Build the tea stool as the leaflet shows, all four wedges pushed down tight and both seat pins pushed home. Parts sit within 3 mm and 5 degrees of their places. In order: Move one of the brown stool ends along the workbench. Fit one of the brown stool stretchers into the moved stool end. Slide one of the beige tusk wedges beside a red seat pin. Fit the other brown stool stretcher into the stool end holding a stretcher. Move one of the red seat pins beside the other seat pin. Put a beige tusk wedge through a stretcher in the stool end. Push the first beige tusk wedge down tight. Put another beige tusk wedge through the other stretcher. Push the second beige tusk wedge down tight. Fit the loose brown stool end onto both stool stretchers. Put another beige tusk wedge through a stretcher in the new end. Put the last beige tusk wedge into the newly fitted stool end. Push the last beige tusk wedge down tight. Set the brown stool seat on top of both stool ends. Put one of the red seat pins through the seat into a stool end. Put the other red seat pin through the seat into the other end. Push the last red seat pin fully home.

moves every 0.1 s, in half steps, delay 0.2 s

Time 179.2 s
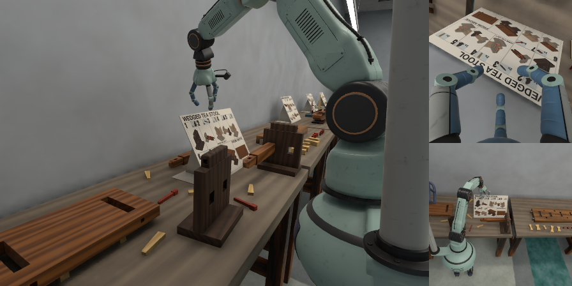C514 R488522505509592538443536426064t500460647i535520647m466520647e536440418

R409516495512452490500t500505500i496498500m504497500
R407528496513454491500t500504500i497498501m503498501
R410544494513458491500t500503500i497498500m504498500
R414558489513462491500t500513496i484491494m516491494
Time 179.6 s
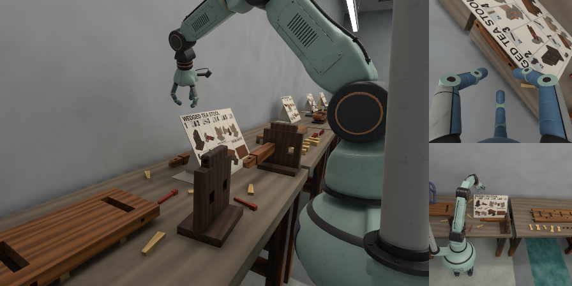C514 R468523505501588547477546414047t500467646i527516645m473515646e528446418

R422574486512468492500t500503500i496498499m505498499
R432584487510474493500t500508498i491495497m510495497
R447596484509478496500t500497502i503502503m497502503
R456602481506482498500t500498502i505503503m494503503
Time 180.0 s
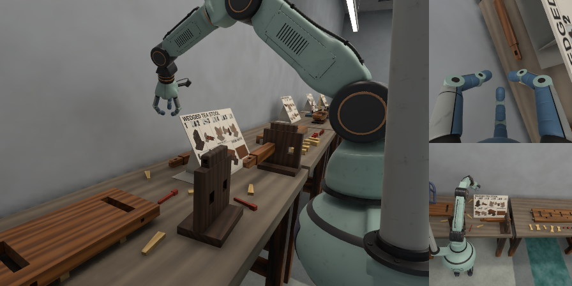C514 R450537502493584554504554416030t500474645i519511643m482510644e518456419

R465604475503484498500
R470602469502484499500
R474596467500484500500
R475590466500484500500
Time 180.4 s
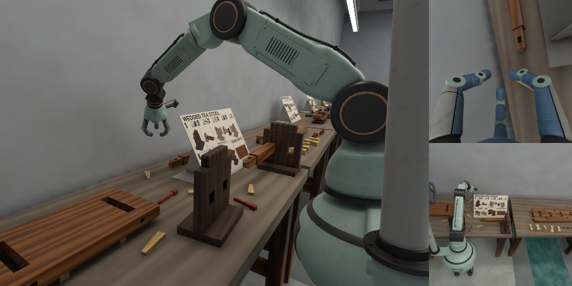C514 R440559498488582556517557420038t500472647i523514646m477513647e510467420

R479586471500488500500
R482580476500492500500
R490560488500494500500
R498540497
